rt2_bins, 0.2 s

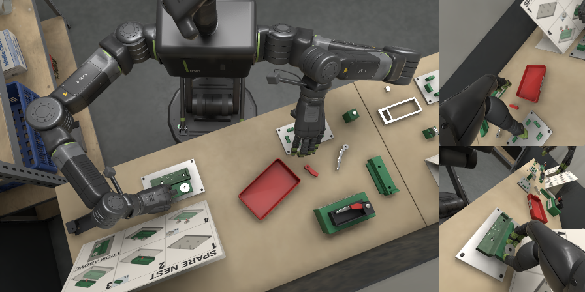R 511 -138 54, 1 0 -100, -37 93 0, 20, tips 16 29 124, 24 63 125, 6 65 125, -10 43 56, -22 42 50. L 340 254 203, 0 0 -100, -100 -2 0, 96, tips 15 12 123, 21 -106 124, 4 -106 125, -13 -107 122, -28 -104 102. Base. Camera 574 45 1009, -23 0 -97, -1 100 0

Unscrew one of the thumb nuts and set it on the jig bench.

0 128 128 128 129 128 181 241 128 128 128 128 128 128 128 128 128 128 128 128 128 128 128 128 128 128 128 128 128 0 128 128 128 128 128 128 128 128 128 128 128 128 128 128 128 128 128 128
